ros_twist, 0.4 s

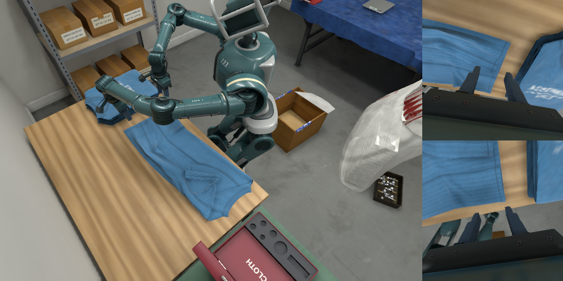R 415 -13 953, 0 0 -100, 65 -76 0, 51. L 577 120 950, -13 -12 -98, 65 -76 0, 50. Base. Camera 181 974 1871, 0 -60 -80, -100 0 0

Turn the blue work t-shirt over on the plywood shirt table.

right_twist: {linear: {x: 0.000, y: 0.000, z: -0.094}, angular: {x: 0.00, y: 0.00, z: 0.00}}
right_gripper: {position: 0.051}
left_twist: {linear: {x: 0.000, y: 0.000, z: -0.094}, angular: {x: 0.00, y: 0.00, z: 0.00}}
left_gripper: {position: 0.050}
cmd_vel: {linear: {x: 0.000, y: 0.000}, angular: {z: 0.000}}
